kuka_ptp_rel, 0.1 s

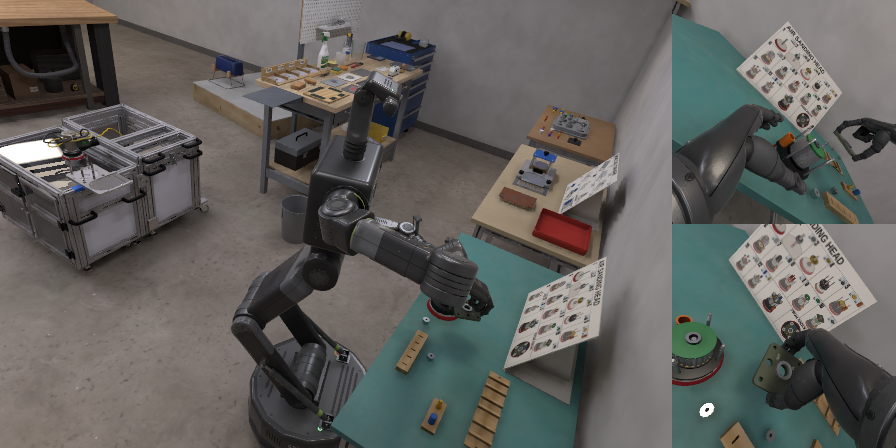R joints 106 39 -123 126 -135 63 -85, 422 -120 964, 1 -1 -100, 99 13 1, 70, tips 15 4 124, 24 90 125, 6 90 125, -10 43 56, -22 42 51. L joints -20 13 1 111 96 -38 3, 362 111 903, 19 -98 -9, -98 -19 0, 96, tips 15 12 123, 21 -106 124, 4 -106 125, -13 -107 122, -28 -104 102. Torso joints 347. Base. Camera 105 -1127 1840, -9 82 -56, 97 21 14

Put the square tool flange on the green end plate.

R: PTP_REL {A1 0.55, A2 -1.21, A3 0.16, A4 -0.80, A5 1.50, A6 -5.08, A7 -6.31}
R: GRIP(55.6)
